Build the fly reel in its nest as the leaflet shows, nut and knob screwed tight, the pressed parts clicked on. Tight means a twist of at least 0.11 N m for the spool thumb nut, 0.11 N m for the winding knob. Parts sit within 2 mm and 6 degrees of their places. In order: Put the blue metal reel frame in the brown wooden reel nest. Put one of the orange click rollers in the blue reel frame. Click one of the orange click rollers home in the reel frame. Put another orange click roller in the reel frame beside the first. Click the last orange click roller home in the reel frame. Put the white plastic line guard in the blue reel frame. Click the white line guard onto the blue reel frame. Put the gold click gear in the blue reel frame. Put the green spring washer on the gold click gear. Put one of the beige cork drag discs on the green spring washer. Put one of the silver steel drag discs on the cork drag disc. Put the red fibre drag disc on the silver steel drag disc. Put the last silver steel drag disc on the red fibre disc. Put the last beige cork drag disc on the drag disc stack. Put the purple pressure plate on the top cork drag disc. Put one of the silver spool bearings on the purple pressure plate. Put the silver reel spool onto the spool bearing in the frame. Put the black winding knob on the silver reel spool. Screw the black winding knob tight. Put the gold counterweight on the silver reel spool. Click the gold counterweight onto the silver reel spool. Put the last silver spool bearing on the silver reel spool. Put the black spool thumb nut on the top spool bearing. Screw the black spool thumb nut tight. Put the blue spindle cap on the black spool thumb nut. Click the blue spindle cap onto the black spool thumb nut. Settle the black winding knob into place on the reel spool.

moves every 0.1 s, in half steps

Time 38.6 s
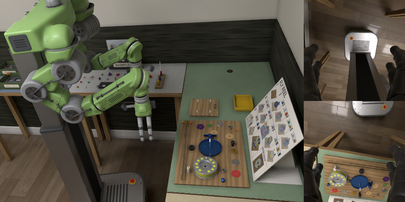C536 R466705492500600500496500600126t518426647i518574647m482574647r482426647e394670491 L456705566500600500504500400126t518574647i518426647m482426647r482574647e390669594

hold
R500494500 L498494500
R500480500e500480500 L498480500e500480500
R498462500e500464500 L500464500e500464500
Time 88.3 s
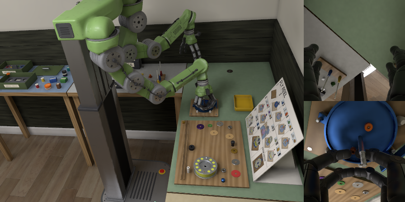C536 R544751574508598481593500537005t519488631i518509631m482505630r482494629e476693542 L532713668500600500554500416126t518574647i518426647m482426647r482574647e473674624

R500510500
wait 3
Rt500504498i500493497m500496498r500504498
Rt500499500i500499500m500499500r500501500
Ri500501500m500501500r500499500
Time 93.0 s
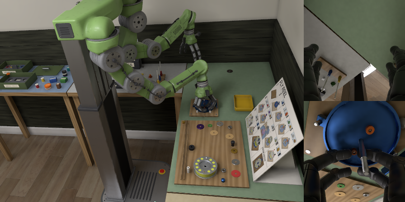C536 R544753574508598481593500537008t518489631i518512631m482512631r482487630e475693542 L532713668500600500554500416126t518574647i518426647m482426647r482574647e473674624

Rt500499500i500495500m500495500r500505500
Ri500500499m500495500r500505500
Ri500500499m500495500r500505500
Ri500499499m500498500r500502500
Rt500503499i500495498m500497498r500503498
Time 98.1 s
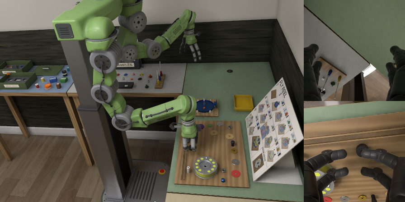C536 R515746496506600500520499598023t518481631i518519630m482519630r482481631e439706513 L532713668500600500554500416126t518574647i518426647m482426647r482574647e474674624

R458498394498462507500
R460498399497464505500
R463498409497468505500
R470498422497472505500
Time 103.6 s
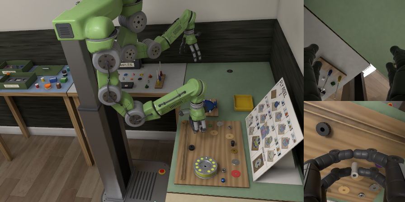C536 R526743525500600499482501598000t518492630i518505630m482512630r482488631e453703516 L532713668500600500554500416126t518574647i518426647m482426647r482574647e474674624

R506504614
R502504613
R497504613
R494504614
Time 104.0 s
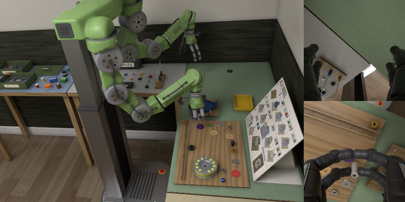C536 R527744549500600498481502598000t518492630i518505630m482512630r482488631e458703523 L532713668500600500554500416126t518574647i518426647m482426647r482574647e474674624

R489504613
R485502613
R483502609
R483502601
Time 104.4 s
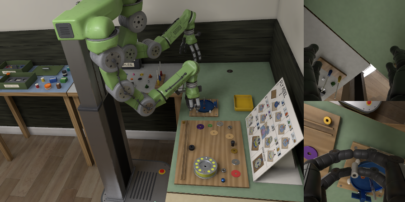C536 R524745573500600498481502598000t518492630i518505630m482512630r482488631e462701532 L532713668500600500554500416126t518574647i518426647m482426647r482574647e473674624

R485502581
R488502559
R493500530
hold
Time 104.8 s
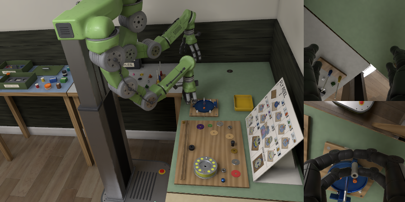C536 R522745586500600499481501598000t518492630i518505630m482512630r482488631e464699538 L532713668500600500554500416126t518574647i518426647m482426647r482574647e473674624

R497498499502498499500i500498498
hold
hold
R504504499i500498499
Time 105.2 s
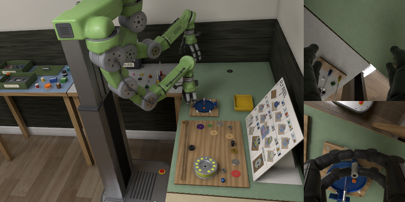C536 R522745586500600499480501598000t518492630i518505630m482512630r482488631e464699538 L532713668500600500554500416126t518574647i518426647m482426647r482574647e473674624

R508510497
R505512496
R501510496
R497510497
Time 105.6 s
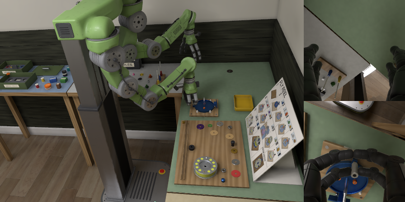C536 R523748586500600499480501598000t518492630i518505630m482512630r482488631e465699538 L533713668500600500554500416126t518574647i518426647m482426647r482574647e473674624

R497510499
hold
hold
hold
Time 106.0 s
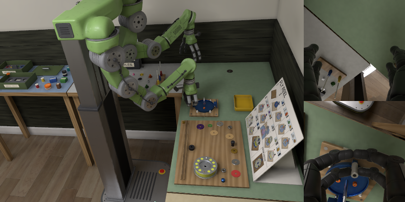C536 R523749586500600499480501598000t518492630i518505630m482512630r482488631e464699538 L532713668500600500554500416126t518574647i518426647m482426647r482574647e473674624

Rt500500499i500499499m500497499r500503498
Rt500496500i500505500m500500499r500500499
Rt500491501i500511501m500504500r500495500
Rt500490501i500512501m500505500r500494500
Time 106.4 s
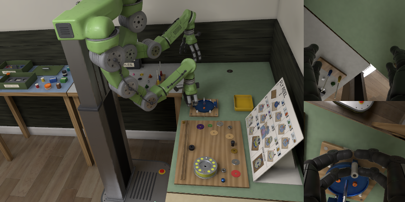C536 R523749586500600499480501598006t518488630i518510630m482514630r482487631e464699538 L532713668500600500554500416126t518574647i518426647m482426647r482574647e473674624

Rt500494501m500505501
Rm500503500
Rm500501500
hold
R497494499
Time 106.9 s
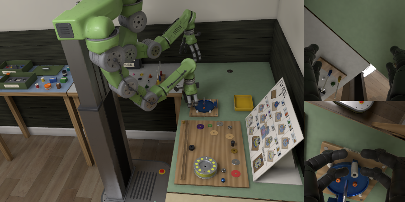C536 R523749586500600499480501598020t518482631i518518631m482518631r482482631e464699538 L532713668500600500554500416126t518574647i518426647m482426647r482574647e473674624

R497484499502500499500
R498476501
R500472500
R500478500
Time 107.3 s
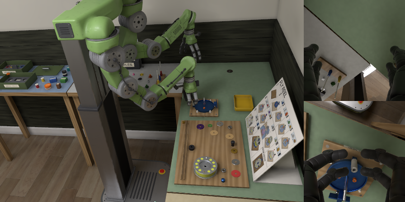C536 R523746586500600500480500598020t518482631i518518631m482518631r482482631e465699538 L532713668500600500554500416126t518574647i518426647m482426647r482574647e473674624

R497488499
hold
hold
Rt500506500i500495500m500495500r500505500
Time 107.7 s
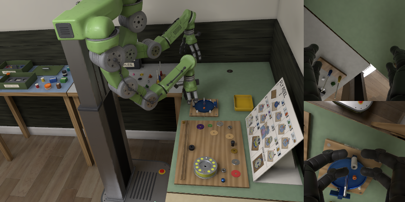C536 R523744586500600500480500598020t518482631i518518631m482518631r482482631e465699538 L532713668500600500554500416126t518574647i518426647m482426647r482574647e473674624

hold
Ri500495500m500495500r500505500
Rt500503500i500495500m500495500r500505500
Rt500503500i500495500m500495500r500505500
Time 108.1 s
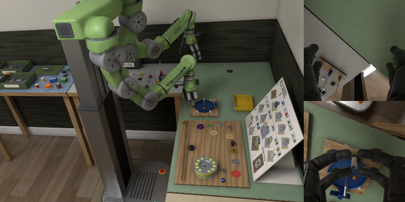C536 R523744586500600500480500598007t518489631i518512631m482512631r482488631e465699538 L532713668500600500554500416126t518574647i518426647m482426647r482574647e473674624

Rt500503500i500495500m500495500r500505500
Rt500504500i500495500m500495500r500505500
Rt500504500i500495500m500495500r500505500
R497504499t500504500i500496500r500504500
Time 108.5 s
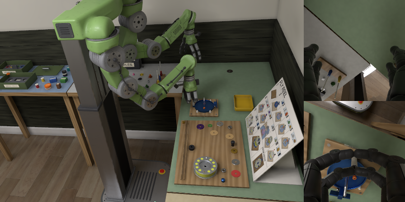C536 R523744586500600500480500598000t519493631i518507631m482507631r482493631e465699538 L532713668500600500554500416126t518574647i518426647m482426647r482574647e473674624

R497514499t500502498i500496498m500496498r500504498
R497522497t500503497i500494496m500494496r500506496
R496528495t500502498i500495497m500495498r500505498
R494530494r500504499
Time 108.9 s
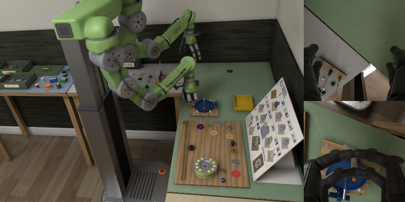C536 R523746586502600501480499598000t519493631i518506631m482506629r482494628e464699538 L532713668500600500554500416126t518574647i518426647m482426647r482574647e473674624

hold
Ri500496498m500496500
Rr500504501
Ri500497498m500497501
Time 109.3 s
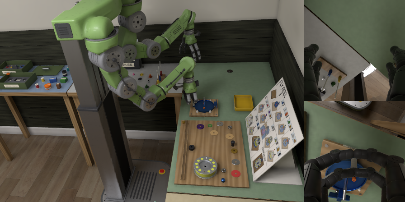C536 R523746586503600501480499598000t519493631i518506631m482506628r482494627e464699537 L532713668500600500554500416126t518574647i518426647m482426647r482574647e474674624

R496520493r500503501
R496510495
R497502497t500501499
R499492496
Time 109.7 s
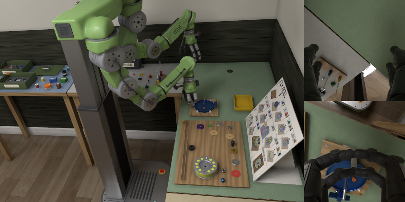C536 R523745586501600501480500598000t519493631i518506631m482506629r482494629e464699538 L532713668500600500554500416126t518574647i518426647m482426647r482574647e474674624

R499490496t500500499i500499499m500499501r500501501
Rt500495499i500505499m500505500r500495500
Rt500490501i500511500m500511500r500489500
Rt500489500i500512500m500513500r500488500
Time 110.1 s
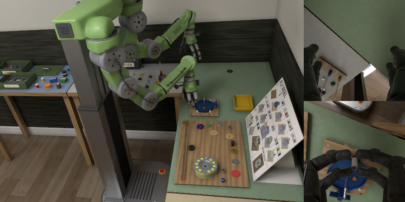C536 R523745586500600500480500598011t518486631i518512630m482513630r482487630e465699538 L532713668500600500554500416126t518574647i518426647m482426647r482574647e473674624

Ri500509501m500509501
R498498501t500497500
Rm500501500
Rt500501500r500500501
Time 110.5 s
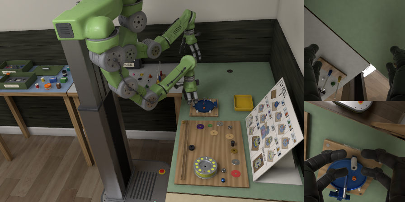C536 R523744586500600500480500598022t518481631i518519631m482519631r482481630e465699538 L533713668500600500554500416126t518574647i518426647m482426647r482574647e473674624

R497504499
R497512499i500499500m500499500r500501500
R497520499
R499522498
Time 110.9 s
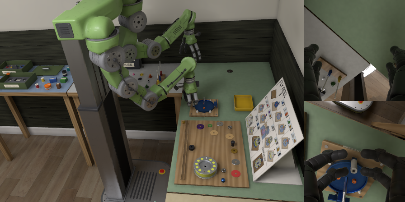C536 R523747586500600500480500598020t518482630i518518631m482518631r482481631e465699538 L532713668500600500554500416126t518574647i518426647m482426647r482574647e473674624

R497518497
R497508497
hold
hold
Rt500504500i500495500m500495500r500505500
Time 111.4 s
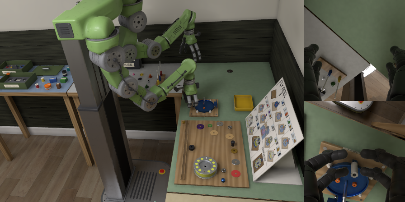C536 R523749586500600500480500598020t518482630i518518631m482518631r482482630e464700537 L532713668500600500554500416126t518574647i518426647m482426647r482574647e473674624

hold
Rt500504500i500495500m500495500r500505500
Rt500503500i500495500m500495500r500505500
Rt500503500i500495500m500495500r500505500
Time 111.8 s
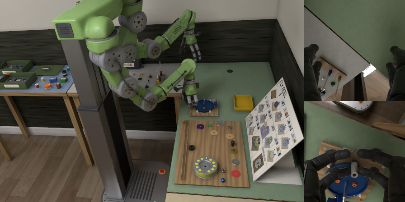C536 R523749586500600500480500598008t518487630i518511631m482512631r482487631e464700537 L532713668500600500554500416126t518574647i518426647m482426647r482574647e473674624

Rt500503500i500495500m500500499r500499500
Rt500504500i500495500m500501499r500499499
Rt500504500i500495500
Rt500504500
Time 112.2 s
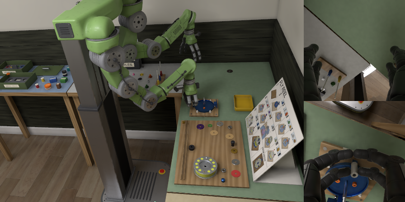C536 R523749586500600500480500598000t519491630i518506631m482513631r482486631e464700537 L532713668500600500554500416126t518574647i518426647m482426647r482574647e473674624

Rt500504500
Rt500504500
Rt500501499i500496498m500497499r500503499
R497496499t500500498i500495497
R497492499t500501498i500494497m500496499r500504499
R499490498
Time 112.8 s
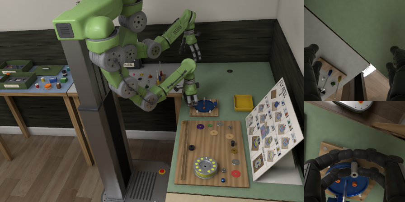C536 R523749586500600500480500598000t519492631i518504631m482512630r482487630e464699537 L532713668500600500554500416126t518574647i518426647m482426647r482574647e473674624

hold
Ri500496498
hold
hold
R497504499t500502499i500497498
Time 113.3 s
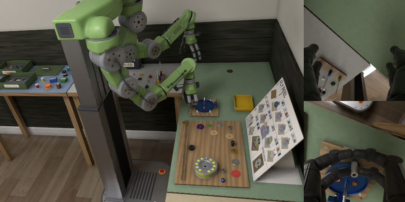C536 R523748586500600500480500598000t519492631i518504631m482512631r482487631e464699537 L532713668500600500554500416126t518574647i518426647m482426647r482574647e473674624

R497508499t500501499
Rt500498499i500501499m500499499r500501499
Rt500493500i500509499m500503499r500497499
Rt500490500i500514500m500506500r500495500
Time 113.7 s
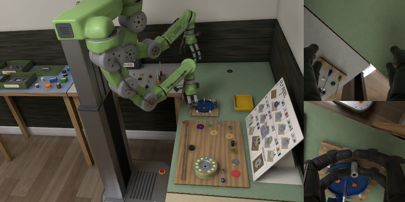C536 R523749586500600500480500598006t518487630i518509630m482514630r482486630e464699537 L532713668500600500554500416126t518574647i518426647m482426647r482574647e473674624

Rr500495500
hold
Rt500499500
hold
Rt500501500
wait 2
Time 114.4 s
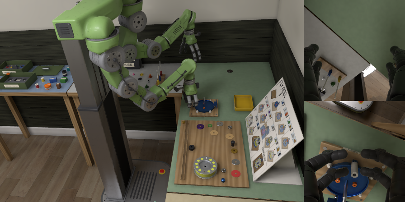C536 R523749586500600500480500598021t518482630i518518631m482518631r482482630e464700537 L532713668500600500554500416126t518574647i518426647m482426647r482574647e473674624

R499480498
R501460491501500502500t500497500i500503500m500503500r500497500
R511450465499496504500t500491501i500508500m500508500r500492500
R523452437499490504500i500508500m500508500r500492500
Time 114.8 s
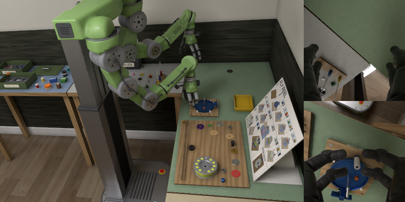C536 R524743583499600500479500598027t518479631i518521631m482521631r482479630e465698537 L532713668500600500554500416126t518574647i518426647m482426647r482574647e473674624

R533470415498486507500m500506500
R537490401497486509500t500498500
R539502396497486509500t500499499
R540504398496484508500
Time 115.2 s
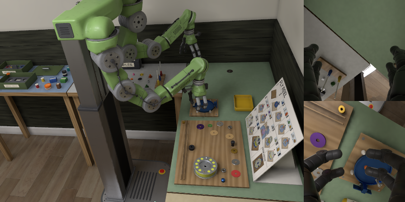C536 R532739564493600499469499595038t518473631i518527631m482527631r482473631e469697531 L533713668500600500554500416126t518574647i518426647m482426647r482574647e473674624

R538506399494484508500
R538504399494484508500
R538504399494486508500
R537504397496486508500
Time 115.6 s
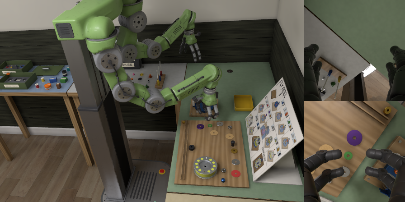C536 R540741543487599495459499591038t518473630i518527631m482527631r482473631e476693525 L532713668500600500554500416126t518574647i518426647m482426647r482574647e473674624

R539504396496484506500
R539506396494484506500
R538504399494486506500
R538504399494486506500
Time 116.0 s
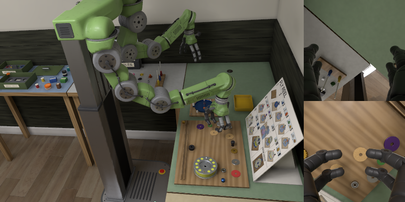C536 R548742524482598491450499587038t518473630i518527631m482527631r482473630e484689519 L532713668500600500554500416126t518574647i518426647m482426647r482574647e473674624

R538504399494484506500
R539504401494484506500
R537508403493486504500
R534512411495486504500
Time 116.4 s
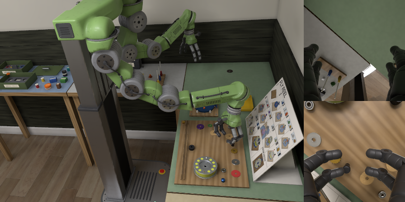C536 R557744500478596485440498580038t518473630i518527631m482527631r482473630e494683512 L533713668500600500554500416126t518574647i518426647m482426647r482574647e473674624

R524518433496490501500
R514520460496494499500
R504516482
hold
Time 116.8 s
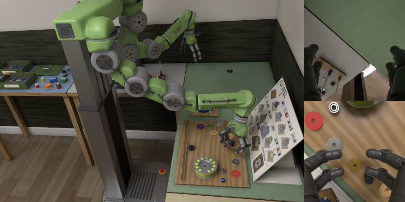C536 R561747490476595482436499577038t518473630i518527631m482527631r482473630e499679508 L533713668500600500554500416126t518574647i518426647m482426647r482574647e473674624

hold
hold
R497516503
R497532503
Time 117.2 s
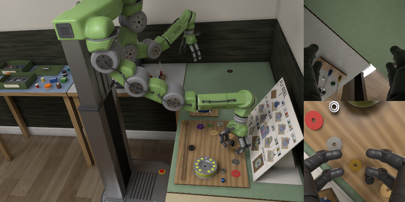C536 R561749490477596481436500577038t518473630i518527631m482527631r482473630e499679508 L532713668500600500554500416126t518574647i518426647m482426647r482574647e473674624

R497534503500498500500
R498524501
R496512501499500498500
hold
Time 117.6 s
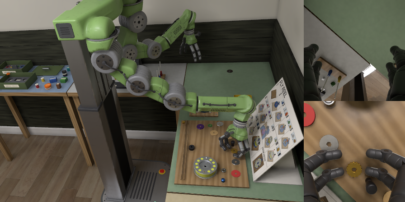C536 R561755491477595481436500577038t518473630i518527631m482527631r482473630e500679509 L533713668500600500554500416126t518574647i518426647m482426647r482574647e473674624

R497498499
Rt500504500i500497500m500497500r500503500
Rt500506500i500495500m500495500r500505500
Ri500495500m500495500r500505500
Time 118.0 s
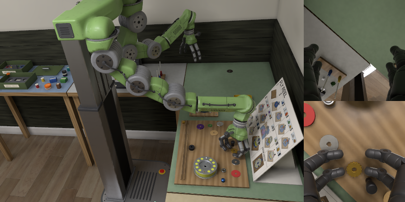C536 R561755491478596481436500577033t518476630i518525631m482525631r482475630e499679509 L532713668500600500554500416126t518574647i518426647m482426647r482574647e473674624

Ri500495500m500495500r500505500
Rt500501500i500495500m500495500r500505500
Rt500502500i500495500m500495500r500505500
Rt500503500i500495500m500495500r500505500
